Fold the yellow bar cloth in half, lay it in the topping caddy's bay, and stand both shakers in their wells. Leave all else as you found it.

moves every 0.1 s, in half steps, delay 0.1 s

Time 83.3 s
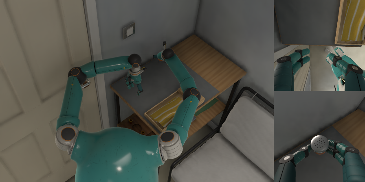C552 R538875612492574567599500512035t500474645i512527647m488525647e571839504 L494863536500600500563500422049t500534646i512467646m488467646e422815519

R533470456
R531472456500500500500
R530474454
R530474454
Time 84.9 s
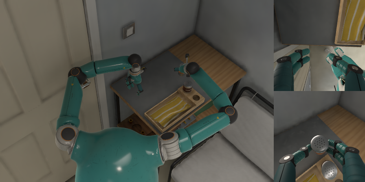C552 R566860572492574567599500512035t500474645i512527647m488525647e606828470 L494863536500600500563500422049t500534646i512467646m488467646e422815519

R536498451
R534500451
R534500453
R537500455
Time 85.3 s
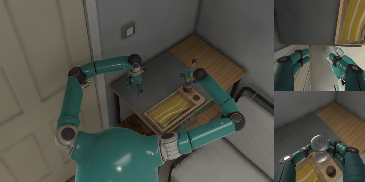C552 R575860560492574567599500512035t500474645i512527647m488525647e612820453 L494863536500600500563500422049t500534646i512467646m488467646e422815519

R537502455
R534506453
R533514456
R531522458
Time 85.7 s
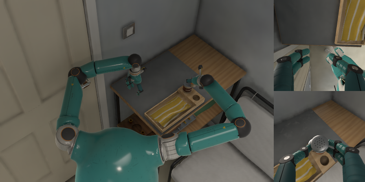C552 R582861550492574567599500512035t500474645i512527647m488525647e612811440 L494863536500600500563500422049t500534646i512467646m488467646e422815519

R523532466
R517538476
R511542485
R506542490
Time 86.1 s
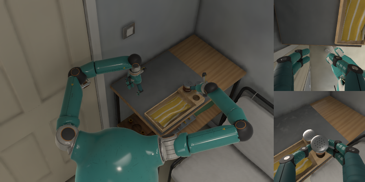C552 R586868544492574567599500512035t500474645i512527647m488525647e611808435 L494863536500600500563500422049t500534646i512467646m488467646e422815519

R501538496
R500532500
R500524500
R500516500
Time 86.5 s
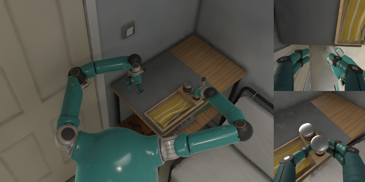C552 R587876543492574567599500512035t500474645i512527647m488525647e612809436 L494863536500600500563500422049t500534646i512467646m488467646e422815519

R500508500
Ri500489497
R500500500
hold
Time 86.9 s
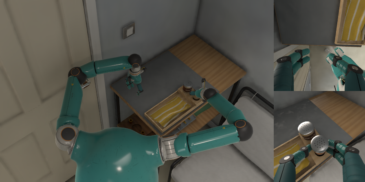C552 R587877543492574567599500512035t500474645i512527647m488525647e612810437 L494863536500600500563500422049t500534646i512467646m488467646e422815519

hold
R500502498498500498500
R499504496
R497504497500500498500
R499504496
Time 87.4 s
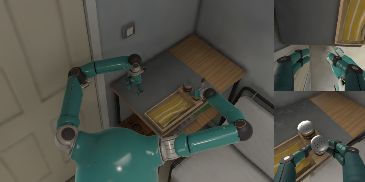C552 R586878543493575566599499512035t500474645i512527647m488525647e612810437 L494863536500600500563500422049t500534646i512467646m488467646e422815519

R500504498
R500506498
R500510498
R500512498
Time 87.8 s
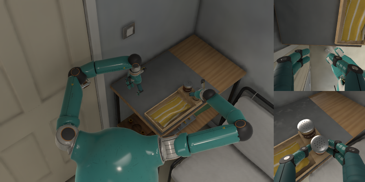C552 R586879542493575566599499512035t500474645i512527647m488525647e612810437 L494863536500600500563500422049t500534646i512467646m488467646e422815519

R500512500
R500510500
R500506502
hold
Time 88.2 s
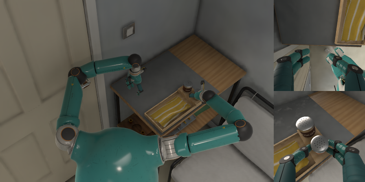C552 R586882542493575566599499512035t500474645i512527647m488525647e612811438 L494863536500600500563500422049t500534646i512467646m488467646e422815519

hold
hold
R500504500
R500508500
R500512500
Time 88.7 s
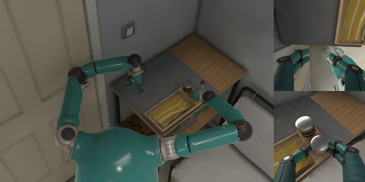C552 R586882543493575566599499512035t500474645i512527647m488525647e612811438 L494863536500600500563500422049t500534646i512467646m488467646e422815519

R500512498
R500510500
R500506500
R502504500
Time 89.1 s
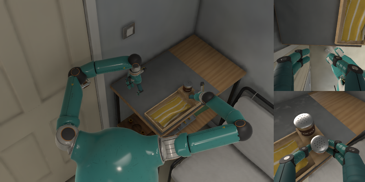C552 R586885543493575566599499512035t500474645i512527647m488525647e613812439 L494863536500600500563500422049t500534646i512467646m488467646e422815519

R502504498
hold
hold
Rt500505499i500495499m500496499
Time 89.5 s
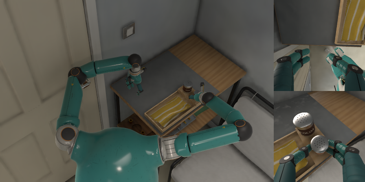C552 R586885542493575566599499512035t500474645i512527647m488525647e613812439 L494863536500600500563500422049t500534646i512467646m488467646e422815519

Rt500499500i500500501m500499500
Rt500499500i500502500m500502500
Rt500498500i500503500m500503500
Rt500497500i500504500m500504500
Rt500491500i500507500m500508500
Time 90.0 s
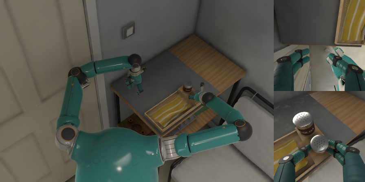C552 R587886542493575566599499512039t500472646i512529647m488526647e613812439 L494863536500600500563500422049t500534646i512467646m488467646e422815519

Rm500508500
hold
hold
hold
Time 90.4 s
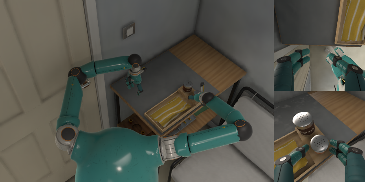C552 R587886542493575566599499512054t500464646i512535647m488535647e613812439 L494863536500600500563500422049t500534646i512467646m488467646e422815519

Rt500496500i500504500m500505500
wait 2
Rt500498500
R500496498
R501490496
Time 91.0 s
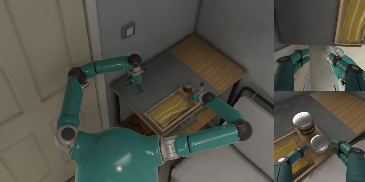C552 R587886542493575566599499512062t500460646i512539647m488539647e613812439 L494863536500600500563500422049t500534646i512467646m488467646e422815519

R502482491
R504474489
R505466485t500495500i500505500m500505500
R505458478
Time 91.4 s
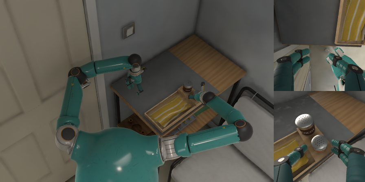C552 R587882541493575566599499512063t500459646i512539647m488539647e612809436 L494863536500600500563500422049t500534646i512467646m488467646e422815519

R505452476t500493500i500508500m500508500e490470465
R503446477t500489500i500512500m500512500
R503444477t500493500i500507500m500507500
R501448477498500500500t500488500i500512500m500512500
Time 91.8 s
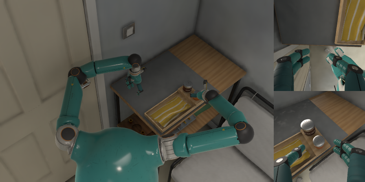C552 R588870535493575566599498512083t500449646i512550647m488550647e608800427 L494863536500600500563500422049t500534646i512467646m488467646e422814519

R500454482t500494500i500505500m500505500
R499466486t500487500i500512500m500512500
R498480490t500483499i500517499m500517499
Rt500487500i500514500m500513500
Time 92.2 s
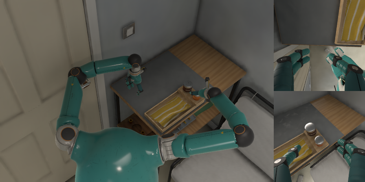C552 R588861531493575566599499512106t500438646i512560647m488561647e606797422 L494863536500600500563500422049t500534646i512467646m488467646e422814519

Rt500493500i500510499m500510499
Rt500496500m500504500
R500500500
Lt500502500i500497500m500497500
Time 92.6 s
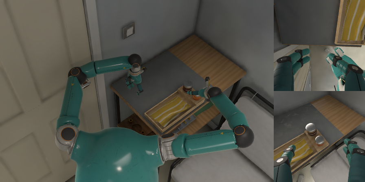C552 R588860531493575566599499512126t500426646i512573647m488574646e606797422 L494863536500600500563500422049t500534646i512467646m488467646e422814519

Lt500511500i500489500m500489500
Lt500519500i500481500m500481500
Lt500525500i500475500m500475500
Lt500527500i500473500m500473500
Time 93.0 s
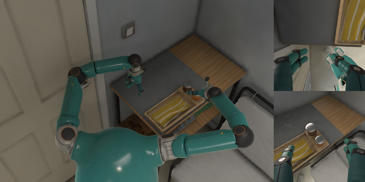C552 R588860531493575566599499512126t500424646i512573647m488574647e606797422 L494863536500600500563500422076t500547646i512454647m488454647e422814519

Lt500524500i500476500m500476500
Lt500514499
Lt500507499
hold
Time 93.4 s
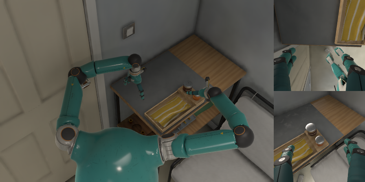C552 R588860531493575566599499512126t500424646i512573647m488574647e606797422 L494863536500600500563500422126t500573646i512427647m488427647e422814519

hold
hold
hold
hold
